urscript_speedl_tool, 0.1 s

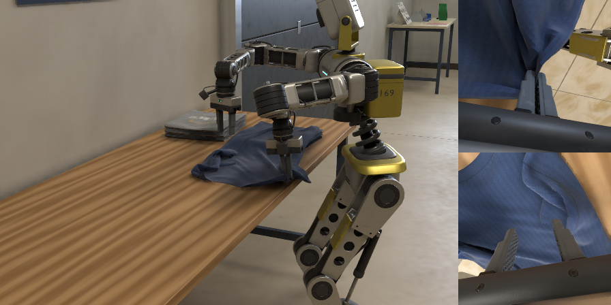R -16 512 1983, 1 100 -1, -68 1 74, 48. L 185 617 1806, 13 99 -6, 94 -14 -31, 3. Base. Camera 1457, 0 29 96, 100 1 0

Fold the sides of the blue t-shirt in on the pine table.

speedl(in_tool([-0.052, 0.020, 0.103, 0.10, -0.06, -0.42]), a=5) # right
rq_move(143) # right
speedl(in_tool([0.000, 0.000, 0.000, 0.00, 0.00, 0.00]), a=5) # left
rq_move(243) # left
set_base([0.000, 0.000, 0.00])
